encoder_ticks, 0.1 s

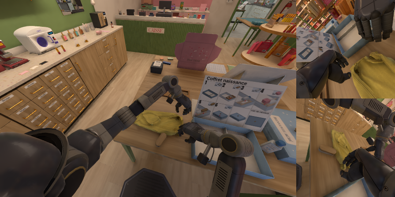R joints 37 0 -33 131 32 -100 -38, 352 -115 92, 6 6 -100, 65 75 9, 22, tips 15 28 124, 21 66 125, 4 65 126, -13 66 122, -27 68 110. L joints -7 57 -37 54 62 -84 -57, 522 -98 81, 0 1 -100, 11 99 1, 24, tips 15 -27 125, 21 -66 125, 4 -66 126, -12 -67 122, -28 -69 109. Torso joints 579. Base. Head 14 48. Camera 110 19 619, 65 17 -74, 25 -97 0
2464,2044,1675,3534,2417,914,1610,22,15,28,124,21,66,125,4,65,126,-13,66,122,-27,68,110,1970,2699,1632,2667,2755,1092,1396,24,15,-27,125,21,-66,125,4,-66,126,-12,-67,122,-28,-69,109,579,0,0,2048,2211,2589

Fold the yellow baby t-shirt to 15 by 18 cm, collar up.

2464,2048,1675,3532,2418,914,1613,23,15,28,124,21,66,125,4,66,125,-13,67,121,-27,69,110,1978,2690,1632,2685,2750,1094,1405,24,15,-27,125,21,-66,125,4,-67,126,-12,-67,122,-28,-69,109,579,0,0,2048,2211,2589
